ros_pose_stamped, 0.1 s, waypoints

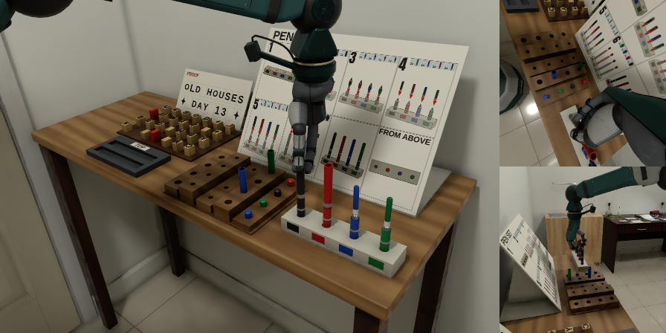R 659 -199 928, -42 -43 -80, 56 57 -60, 13, tips 16 33 124, 24 59 125, 6 62 125. Camera 322 -692 1257, 39 78 -48, 88 -48 -7
pose: {position: {x: 0.6585, y: -0.1992, z: 0.9281}, orientation: {x: -0.358, y: -0.878, z: 0.294, w: 0.119}}
gripper: {position: 0.0130}
thumb: {thumb_x: 0.0157, thumb_y: 0.0325, thumb_z: 0.1241}
index: {index_x: 0.0240, index_y: 0.0591, index_z: 0.1250}
middle: {middle_x: 0.0057, middle_y: 0.0620, middle_z: 0.1252}

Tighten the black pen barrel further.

pose: {position: {x: 0.6516, y: -0.1967, z: 0.9246}, orientation: {x: -0.369, y: -0.879, z: 0.290, w: 0.085}}
gripper: {position: 0.0000}
thumb: {thumb_x: 0.0162, thumb_y: 0.0414, thumb_z: 0.1218}
index: {index_x: 0.0231, index_y: 0.0548, index_z: 0.1237}
middle: {middle_x: 0.0061, middle_y: 0.0569, middle_z: 0.1235}
